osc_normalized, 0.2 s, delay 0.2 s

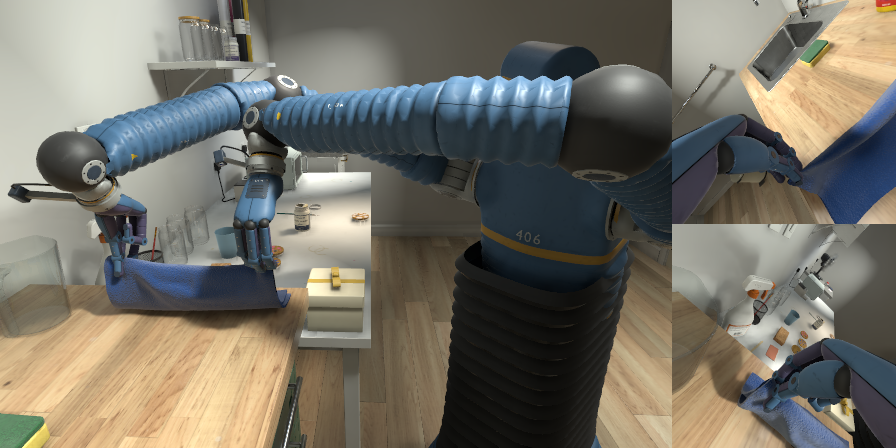R 884 -395 260, 6 -5 -100, -71 -71 -1, 0, tips 13 25 145, 23 40 141, 6 40 141, -9 36 58. L 714 -193 275, -8 -8 -99, -74 -66 11, 0, tips 13 -29 144, 23 -40 141, 5 -41 141, -10 -42 138. Camera 1016 381 585, -60 -72 -36, -76 65 -3

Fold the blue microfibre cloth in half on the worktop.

[0.077, 0.080, -0.108, -0.039, 0.013, -0.001, 1.00, 0.000, 0.000, 0.000, 0.000, 0.000, 0.000, 0.000, 0.000, 0.000, 0.000, 0.000, 0.000, 0.094, 0.093, -0.130, -0.035, 0.040, 0.000, 1.00, 0.000, 0.000, 0.000, 0.000, 0.000, 0.000, 0.000, 0.000, 0.000, 0.000, 0.000, 0.000]
